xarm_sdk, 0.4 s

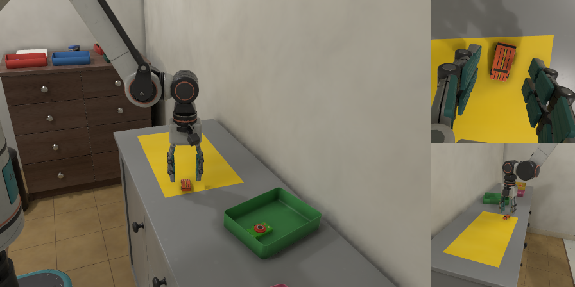R 601 -206 53, 0 0 -100, -95 30 0, 60. Camera 314 -1028 580, 37 81 -45, 92 -40 4
arm.set_servo_cartesian([601.0, -205.7, 53.2, -179.8, 0.1, -107.4])
arm.set_gripper_position(425)

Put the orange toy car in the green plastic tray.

arm.set_servo_cartesian([600.6, -206.4, 27.8, -179.8, 0.1, -107.4])
